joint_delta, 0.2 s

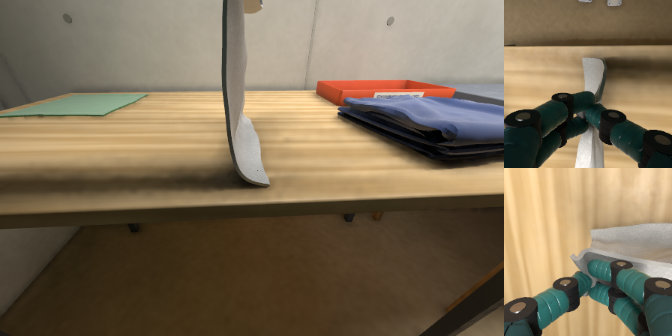R joints 123 28 -65 54 -95 99 49, 629 7 233, 17 2 -98, -98 -5 -18, 0, tips 0 -5 145, 12 8 145, -12 7 147. L joints 122 47 -60 108 109 -99 2, 399 9 244, 0 -7 -100, 0 100 -7, 0, tips 0 6 144, 12 -2 146, -12 -6 145. Torso joints 405. Base. Head 0 32. Camera 188 0 155, 85 0 -53, 0 -100 0

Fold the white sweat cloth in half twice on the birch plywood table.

R493484497492496486507500t500529480i500478489m500474486 L483518498523492504497501t500473482i500522487m500519490
